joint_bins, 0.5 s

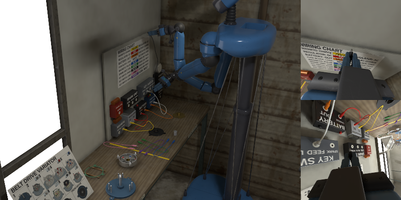R joints -10 2 111 38 -65 134, 557 -5 253, 56 67 -49, -79 60 -8, 11. L joints -36 51 126 -35 -103 2, 587 7 686, 96 0 -27, 0 -100 0, 11. Torso joints 788. Base. Camera -474 2189 1256, 40 -82 -41, -90 -44 1

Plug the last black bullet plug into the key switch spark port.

120 132 139 99 113 93 0 137 107 141 138 120 133 0 128 128 128 128
